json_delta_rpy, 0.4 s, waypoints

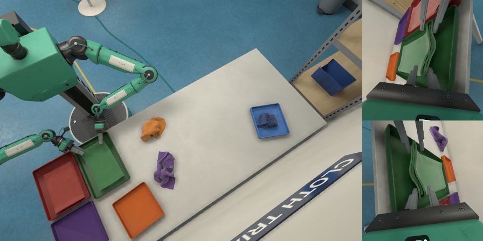R 485 -68 833, 72 47 -51, 58 0 82, 26. L 484 59 833, 72 -47 -51, -57 1 -82, 26. Base. Camera 1018 339 2015, -31 17 -94, 53 85 -1

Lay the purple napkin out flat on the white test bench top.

{"right": {"position": {"x": -19.8, "y": -13.7, "z": 18.4}, "rotation": {"roll": -0.1, "pitch": 3.0, "yaw": 0.0}}, "left": {"position": {"x": -20.1, "y": 13.6, "z": 17.8}, "rotation": {"roll": -0.2, "pitch": 3.1, "yaw": 0.0}}, "base": {"forward": 0.0, "left": -0.1, "turn_left": 0.0}}
